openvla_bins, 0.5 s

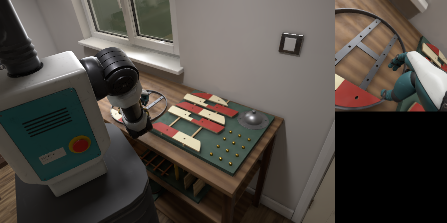R -157 -31 1280, 0 87 50, 62 -39 68, 58, tips 15 10 124, 24 83 125, 6 83 125, -10 40 66, -21 39 60. Base. Camera 814, -11 -79 -60

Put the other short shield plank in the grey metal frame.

225 119 122 136 122 117 154 128 128 128 128 128 128 128 128 128 128 128 128 128 128 128 128 128 128
